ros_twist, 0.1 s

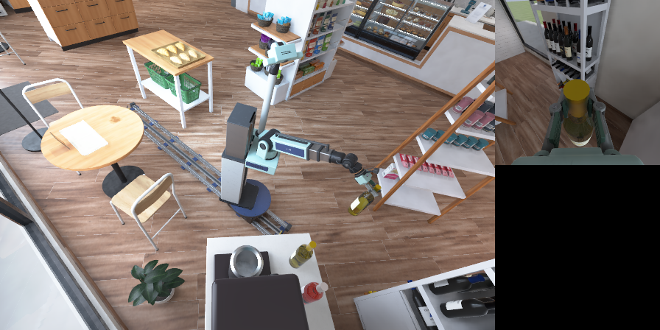R 712 -289 436, 83 -40 -38, -44 -90 0, 27. Base. Camera 89 -1136 1411, -9 62 -78, 96 28 11

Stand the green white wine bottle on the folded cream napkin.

twist: {linear: {x: 0.000, y: 0.000, z: 0.000}, angular: {x: 0.00, y: 0.00, z: 0.00}}
gripper: {position: 0.000}
cmd_vel: {linear: {x: -0.013, y: 0.004}, angular: {z: -0.10}}
